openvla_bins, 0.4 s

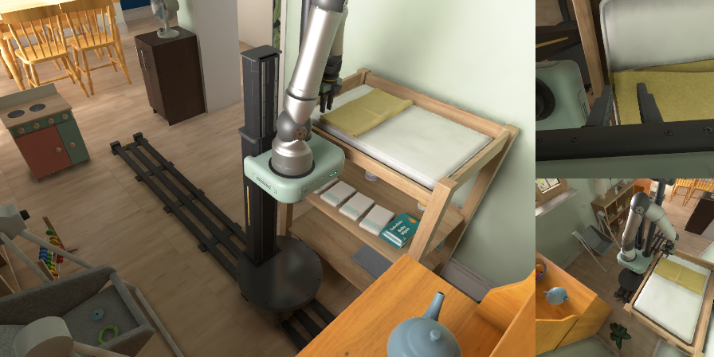R 239 -290 1476, -1 76 65, 75 -42 50, 30. Base. Camera 1689, 1 -76 -65

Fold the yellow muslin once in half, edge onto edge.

153 76 116 128 122 122 104 128 128 128
